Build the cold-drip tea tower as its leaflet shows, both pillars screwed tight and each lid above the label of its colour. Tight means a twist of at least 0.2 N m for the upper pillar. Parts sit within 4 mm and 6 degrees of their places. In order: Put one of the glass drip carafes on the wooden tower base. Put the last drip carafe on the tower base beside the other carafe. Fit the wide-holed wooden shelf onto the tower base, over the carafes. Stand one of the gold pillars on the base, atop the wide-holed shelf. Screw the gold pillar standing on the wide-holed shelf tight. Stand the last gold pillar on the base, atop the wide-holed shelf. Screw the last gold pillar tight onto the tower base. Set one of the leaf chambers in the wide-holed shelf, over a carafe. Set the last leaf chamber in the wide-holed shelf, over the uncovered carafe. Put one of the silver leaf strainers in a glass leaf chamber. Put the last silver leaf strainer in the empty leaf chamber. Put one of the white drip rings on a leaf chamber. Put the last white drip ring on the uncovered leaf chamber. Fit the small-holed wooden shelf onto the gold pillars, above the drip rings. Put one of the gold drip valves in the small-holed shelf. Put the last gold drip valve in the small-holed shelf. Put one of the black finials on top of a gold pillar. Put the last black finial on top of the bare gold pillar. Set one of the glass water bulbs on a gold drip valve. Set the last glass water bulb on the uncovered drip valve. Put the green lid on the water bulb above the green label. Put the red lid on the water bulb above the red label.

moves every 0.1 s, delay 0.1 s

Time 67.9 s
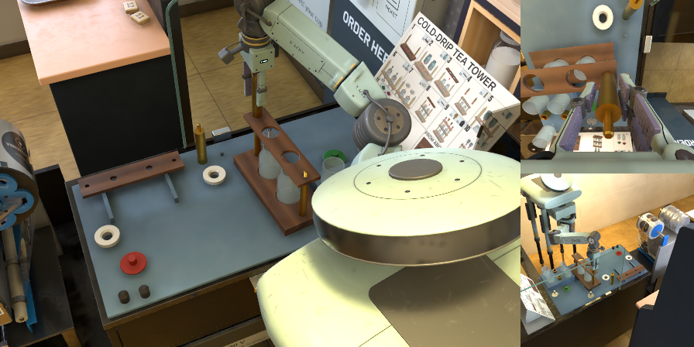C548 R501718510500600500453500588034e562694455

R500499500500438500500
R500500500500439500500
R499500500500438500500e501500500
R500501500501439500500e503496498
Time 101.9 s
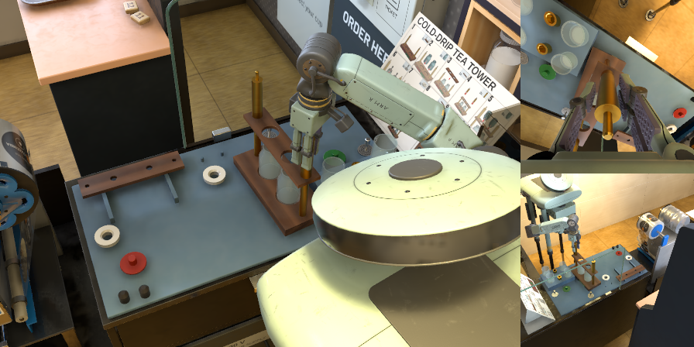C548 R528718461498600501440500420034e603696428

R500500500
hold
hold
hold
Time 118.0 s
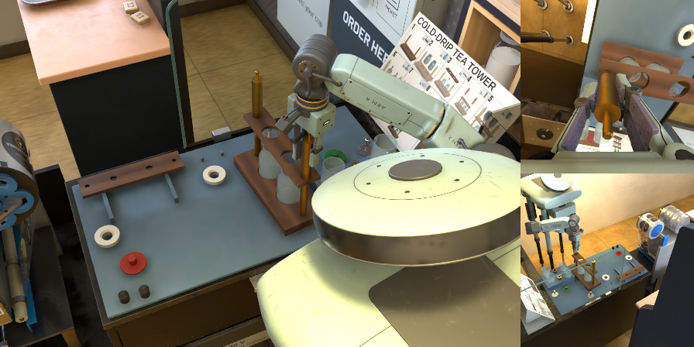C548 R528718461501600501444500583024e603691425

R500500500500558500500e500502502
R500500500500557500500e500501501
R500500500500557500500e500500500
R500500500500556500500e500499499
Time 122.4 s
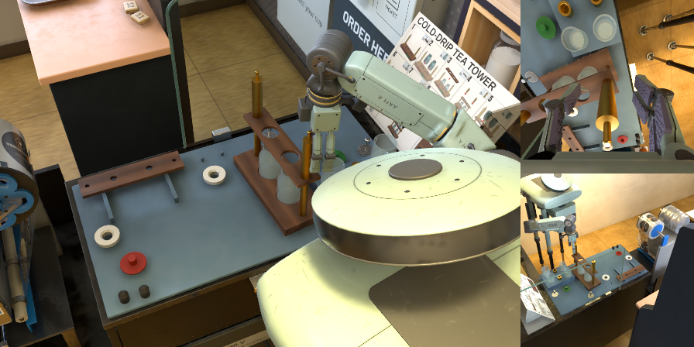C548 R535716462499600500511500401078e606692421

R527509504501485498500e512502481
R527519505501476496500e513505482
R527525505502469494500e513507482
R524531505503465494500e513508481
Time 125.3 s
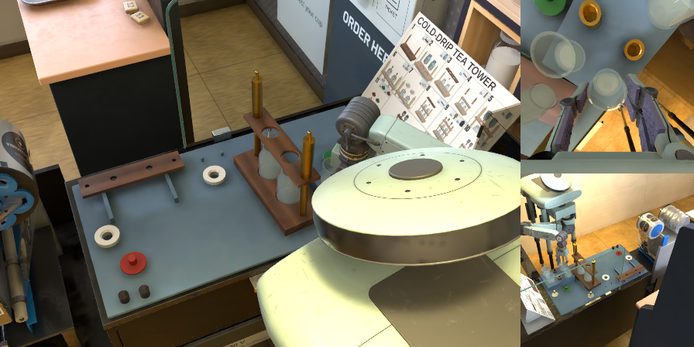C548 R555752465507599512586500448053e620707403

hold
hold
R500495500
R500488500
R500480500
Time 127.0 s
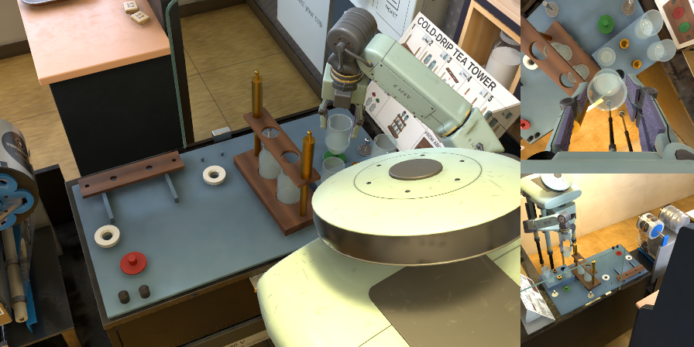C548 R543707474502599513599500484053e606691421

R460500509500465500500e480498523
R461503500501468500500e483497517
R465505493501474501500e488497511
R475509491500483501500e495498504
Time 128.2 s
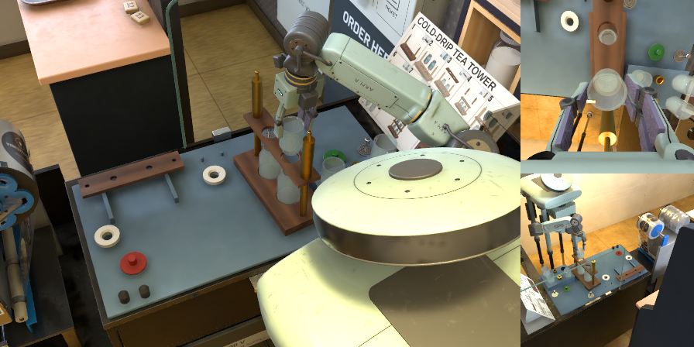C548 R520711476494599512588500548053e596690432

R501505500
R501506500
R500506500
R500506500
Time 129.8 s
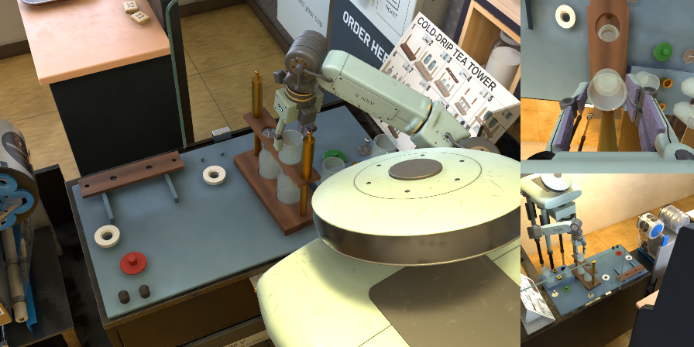C548 R520721475493599512588501548053e599696432

R500503499
hold
R500500500
hold
hold
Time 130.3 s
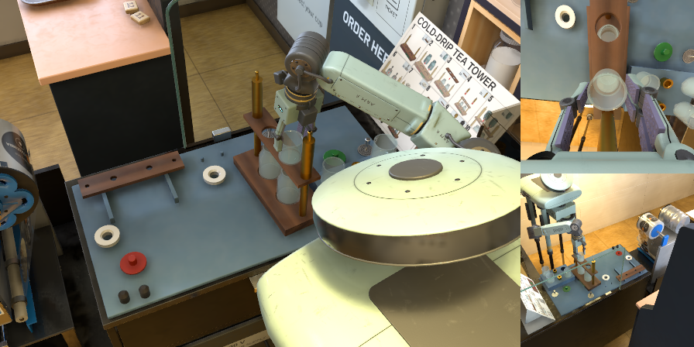C548 R520721475493599512588501548053e599696432

hold
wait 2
R500500500500500500525
hold
hold
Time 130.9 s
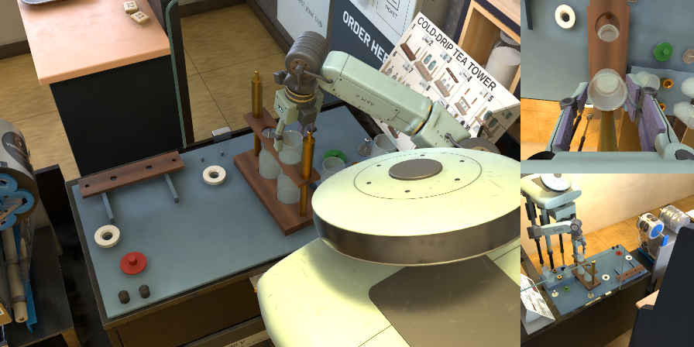C548 R520721475493599512588500548054e599696432

hold
hold
hold
hold
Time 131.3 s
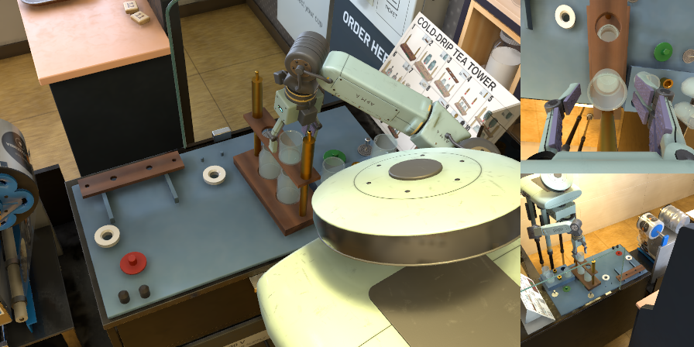C548 R520721475493599512588501548078e599696432

hold
R500497500
R500490500
R501482500
R501476500
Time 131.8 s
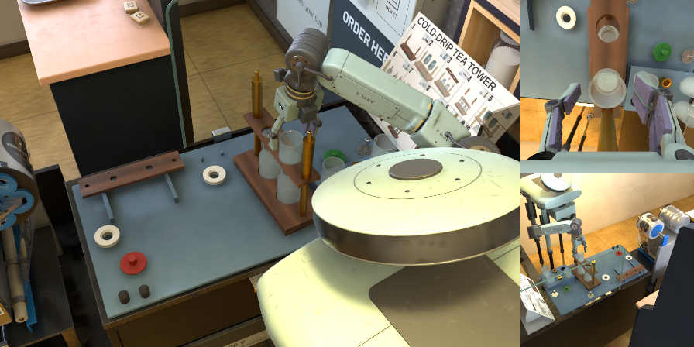C548 R520719475493599512588501548078e599695432

R507474502500498500500
R518474506501494500500
R530483510502490501500e512502488
R540497513503486502500e522508480
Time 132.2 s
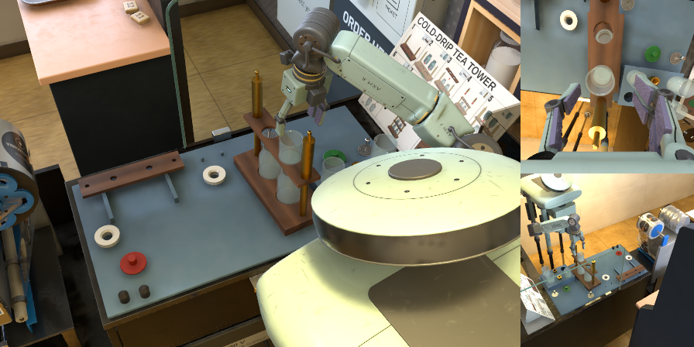C548 R525708477492599512585500552078e598691431

R543514514503484502500e528514474
R537529512503484502500e527519475
R528541510503484502500e525520475
R521547507503484503500e523526479
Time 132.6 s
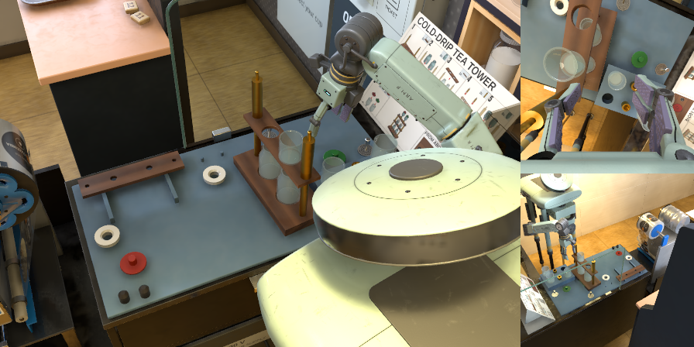C548 R541716482486598514571500570078e608697421

R515548505503485503500
R510549503502486503500
R505542502502490502500
R503531501501495501500
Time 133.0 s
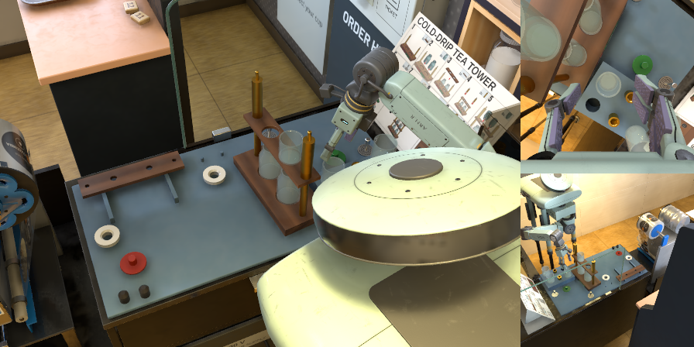C548 R547736484478597513555501584078e616710415

R501516500
R500507499
hold
R500500500
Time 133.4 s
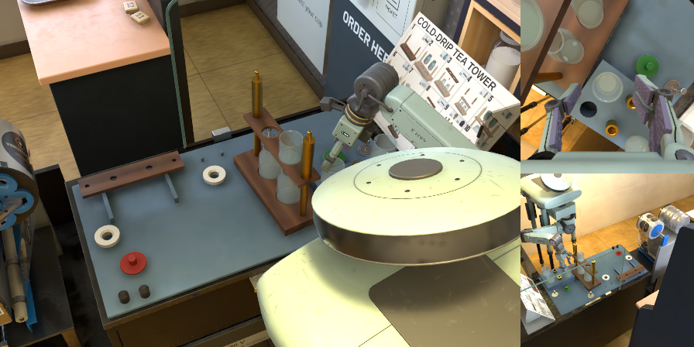C548 R547742484478596514553500585078e618717414

hold
R500504501
R500511501500499500500
R500519500
R500523500
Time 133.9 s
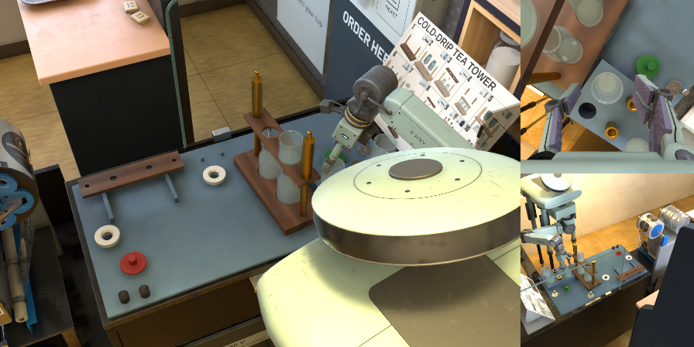C548 R547745484478597513552500585078e618718414

R500520500
R500511500
hold
hold
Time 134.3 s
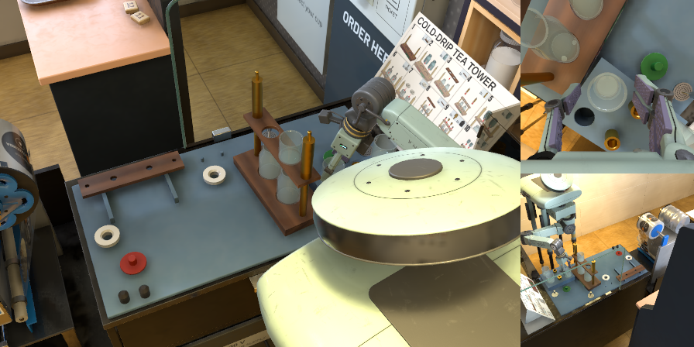C548 R547752484477596513552500585078e619722413

R500500500500500499467
hold
R500500500500500500500
hold
hold
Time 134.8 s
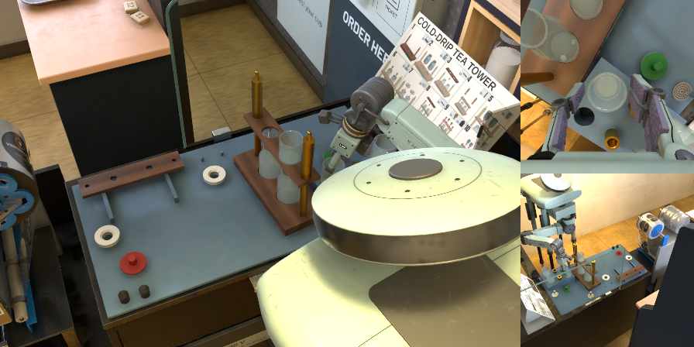C548 R547752484478597513552500585063e619722413

hold
hold
hold
R500499500
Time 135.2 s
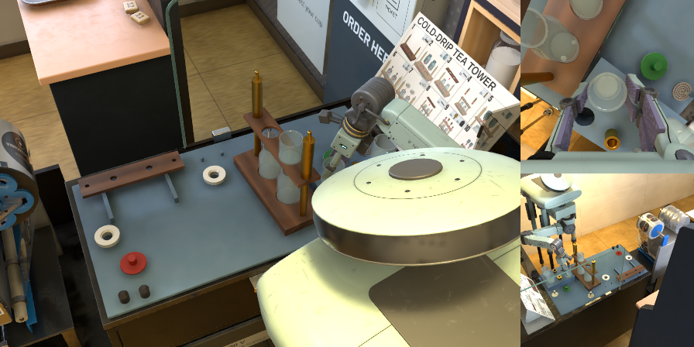C548 R547752484478597513552500585053e619722413

R500493500
R500485500
R500477500
R499471500
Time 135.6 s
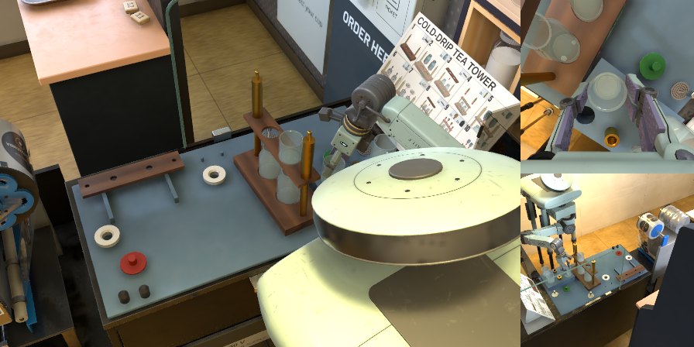C548 R547749484478597513552500585053e619720413

R496464501
R492457502
R487450504
R483447505
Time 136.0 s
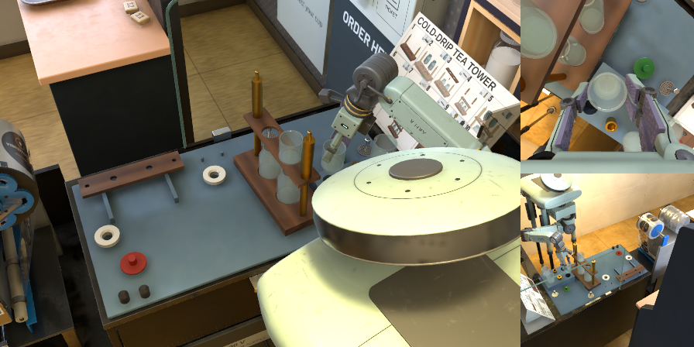C548 R546735485478597513552500585053e616712416

R479447506
R476450507
R471455509
R464461511e467475525
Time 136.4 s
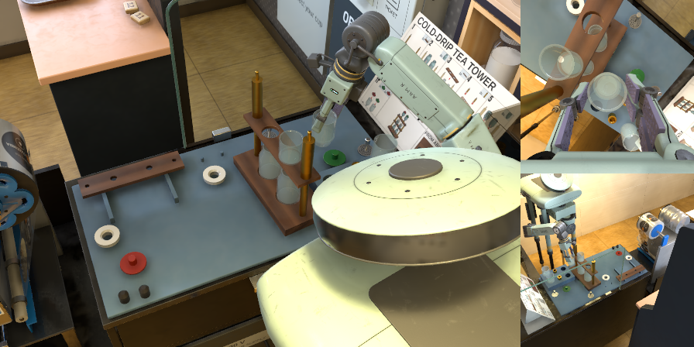C548 R538713487478597513552500585053e607698423

R456475513e465482528
R450488515e463491531
R454506514e470500527
R461519512e479507522
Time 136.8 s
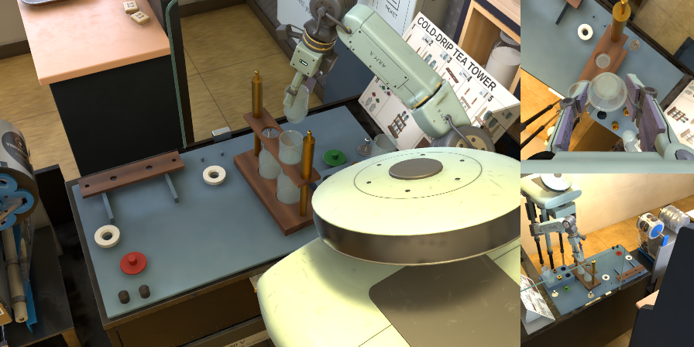C548 R520701492478597513552500585053e592689435

R477524507
R491522503
R500513500
R501505500
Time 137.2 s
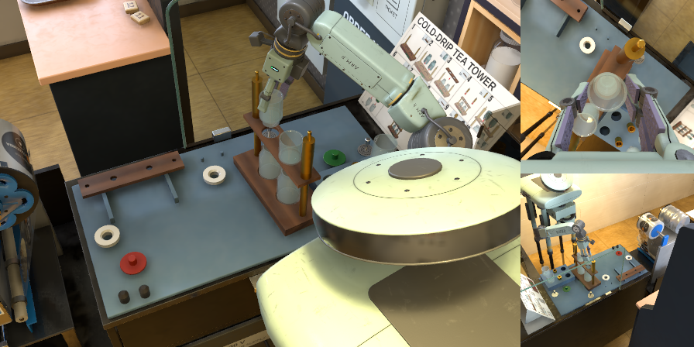C548 R509709496478597513552500585053e587693441

hold
hold
R501500500
R501502500
R501504500
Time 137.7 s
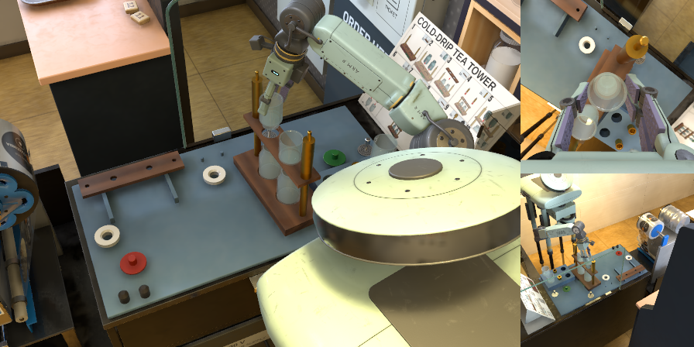C548 R510711496478597513552500585053e588693441

R500506500499500499500
R500506500
R500506500
R500505500
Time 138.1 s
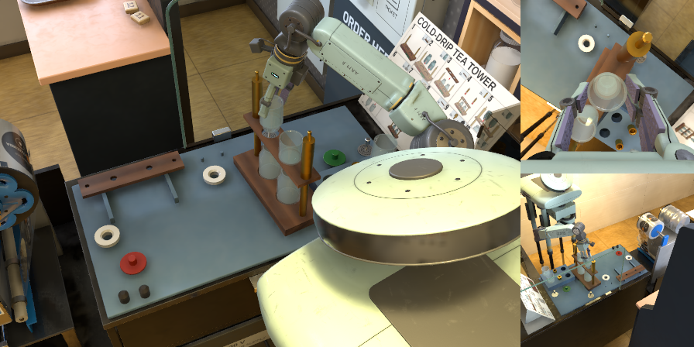C548 R510713496479597513552500585053e588694441

R500505500
R500506500
R500506500
R500505500
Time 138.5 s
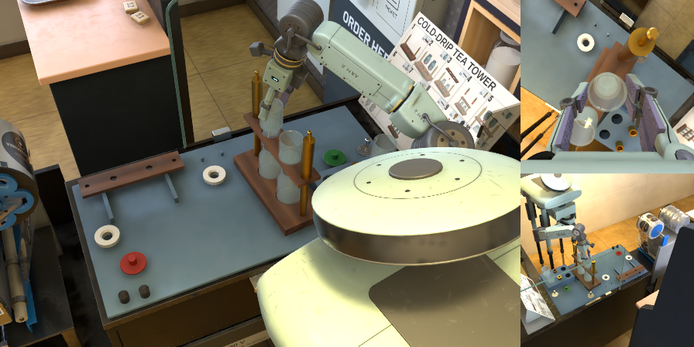C548 R510715496479597513552500585053e589695441

R500505500
R500506500
R501506500
R501506500500500500500
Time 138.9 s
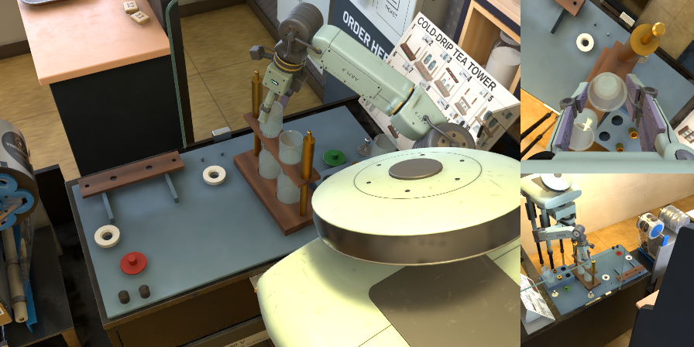C548 R510718496479597513552500585053e590697441

R500506500
R500506500
R500505500
R500505499
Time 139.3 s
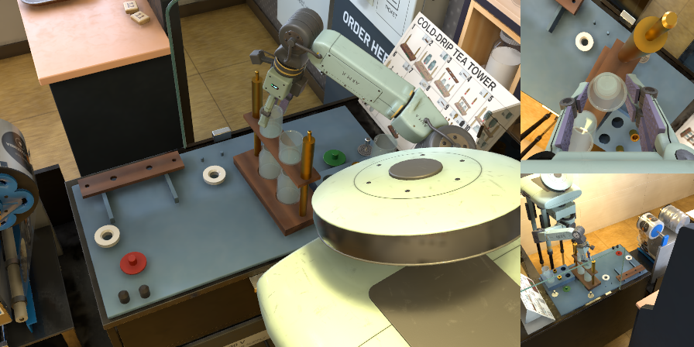C548 R510720496478597513552500585053e591698441

R500504499
hold
hold
R500500500
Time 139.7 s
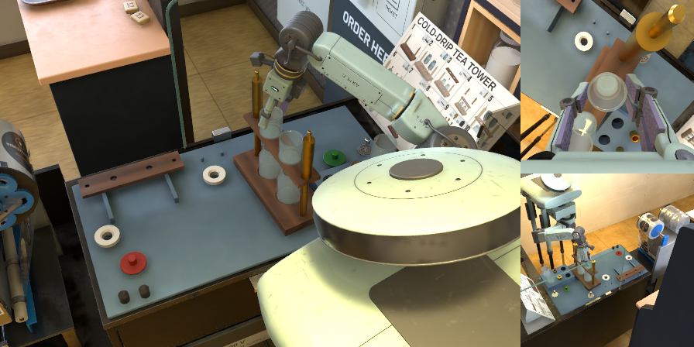C548 R510721496478597513552500585053e591699441

hold
hold
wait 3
R500499500500500500514
R500499500500500500510
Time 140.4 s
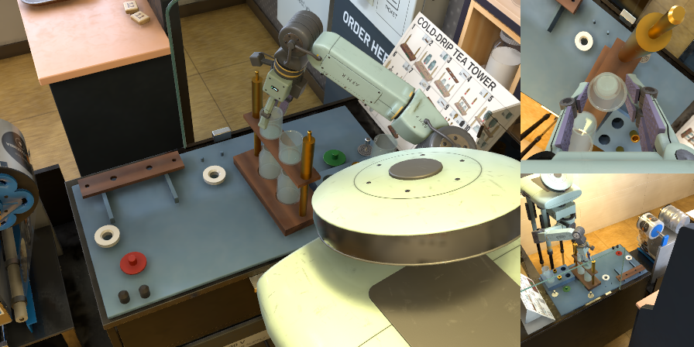C548 R510721496478597513552500585053e591699441

hold
hold
R500496500
R500489500
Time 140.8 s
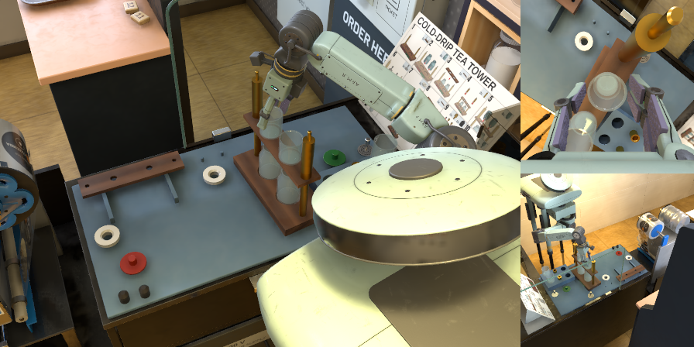C548 R510721496478597513552500585063e591698441

R501481500
R503475501
R513476505
R528480512
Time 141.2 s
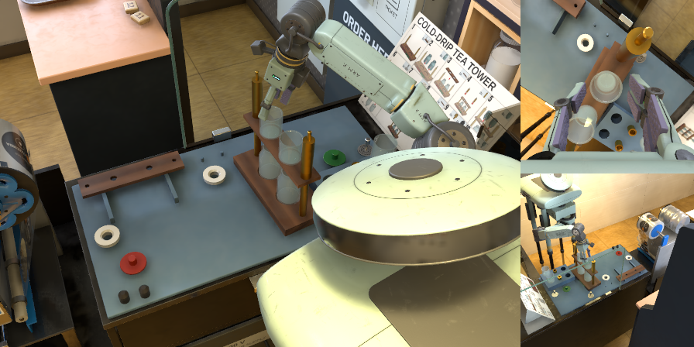C548 R511713496478597513552500585063e589695441

R542488517500499500500
R550494520500497499500
R552498521499495498500
R553501523499492498500
